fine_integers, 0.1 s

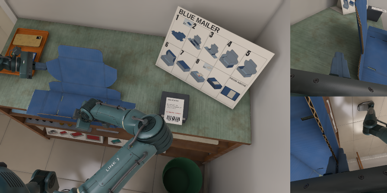R 398 -82 35, -1 43 -90, -100 -5 -1, 3. L 604 113 80, 32 -84 -43, -95 -32 -8, 0. Base. Camera 156 -402 984, 40 7 -92, 19 -98 1
39788,-8240,3465,-20220,19268,4459,256,60391,11321,7974,18045,-13685,12083,0,0,0,0

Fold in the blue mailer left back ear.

39735,-8287,3217,-20278,19310,4465,0,59677,11454,6043,18753,-13362,11069,0,-20,10,-1
